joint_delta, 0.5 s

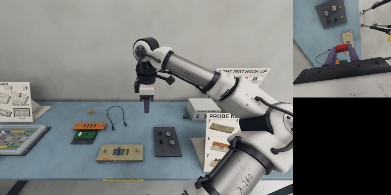R joints 62 111 -59 115 -57 107 -28, 600 8 324, 0 -1 -100, -100 -1 0, 35. Torso joints 679. Base. Camera 258 2 608, 82 2 -57, 2 -100 0

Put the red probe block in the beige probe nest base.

R500500501500500500500490 B488566499
